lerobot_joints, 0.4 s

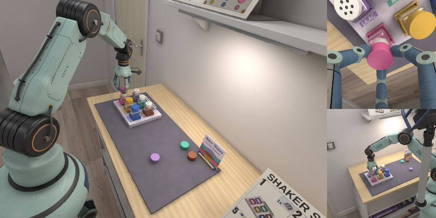R joints -41 39 83 -3 57 -164, 426 374 136, -3 -2 -100, -90 -44 4, 36, tips 0 -28 146, 21 12 146, -23 13 146. Torso joints 315. Base. Camera 89 -485 685, 49 64 -60, 84 -54 10
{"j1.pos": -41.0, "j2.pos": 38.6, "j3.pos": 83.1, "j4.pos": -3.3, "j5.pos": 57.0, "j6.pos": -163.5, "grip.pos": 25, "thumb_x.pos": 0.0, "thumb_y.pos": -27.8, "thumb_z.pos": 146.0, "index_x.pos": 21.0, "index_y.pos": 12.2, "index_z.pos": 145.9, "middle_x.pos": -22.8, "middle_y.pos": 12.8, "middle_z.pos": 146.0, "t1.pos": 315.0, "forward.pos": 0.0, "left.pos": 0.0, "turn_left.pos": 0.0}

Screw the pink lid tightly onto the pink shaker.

{"j1.pos": -40.3, "j2.pos": 44.1, "j3.pos": 74.7, "j4.pos": -0.9, "j5.pos": 66.2, "j6.pos": -165.6, "grip.pos": 15, "thumb_x.pos": 0.0, "thumb_y.pos": -16.5, "thumb_z.pos": 141.9, "index_x.pos": 8.8, "index_y.pos": 5.0, "index_z.pos": 140.6, "middle_x.pos": -9.5, "middle_y.pos": 4.0, "middle_z.pos": 140.0, "t1.pos": 315.0, "forward.pos": 0.1, "left.pos": 0.1, "turn_left.pos": 0.0}
